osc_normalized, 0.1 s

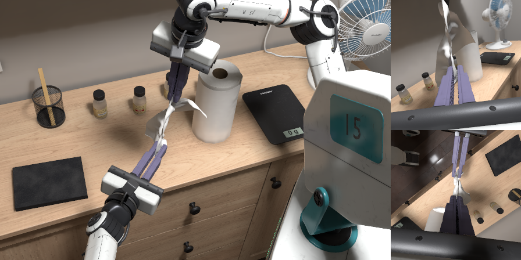R 455 -199 1180, 10 0 -100, 100 -1 10, 2. L 467 -154 1029, 1 -99 -10, -100 0 -10, 8. Camera 176 516 1962, 19 -62 -76, -92 -39 9

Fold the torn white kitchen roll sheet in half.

[0.000, 0.000, 0.000, 0.000, 0.000, 0.000, 1.00, 0.004, -0.005, -0.025, 0.000, 0.000, 0.000, 0.86]
